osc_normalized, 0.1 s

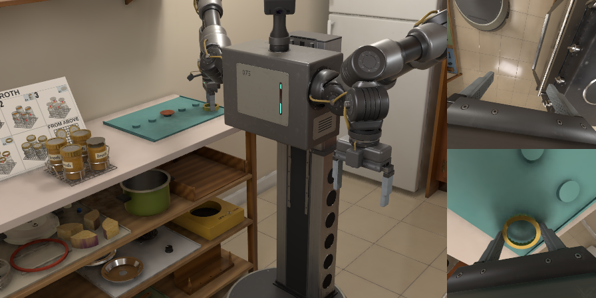R -221 -625 35, 0 0 -100, -53 -85 0, 71. L 374 509 228, 0 0 -100, 0 100 0, 110. Base. Camera 1330 1071 801, -63 -67 -39, -71 70 -4

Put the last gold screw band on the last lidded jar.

[0.003, 0.001, 0.067, 0.000, 0.000, 0.000, -0.07, 0.000, 0.000, 0.000, 0.000, 0.000, 0.000, -1.00, 0.000, 0.000, 0.000]
